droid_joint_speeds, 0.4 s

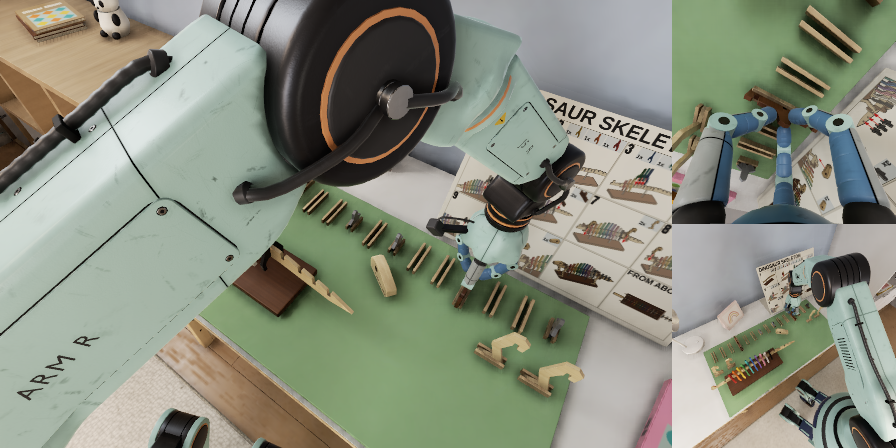R joints 38 51 71 9 49 -25, 461 -382 53, 0 0 -100, 95 -31 0, 16, tips 0 -18 145, 13 7 144, -13 7 144. Torso joints 168. Base. Camera 69 -253 600, 60 18 -78, 29 -96 0

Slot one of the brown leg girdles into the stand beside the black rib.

[0.00, 0.00, 0.00, 0.00, 0.00, 0.00, 0.91, 0.000, 0.000, 0.000, -0.020, -0.010, -0.005, 0.020, -0.011, -0.005, 0.000, 0.000, 0.000, 0.000]
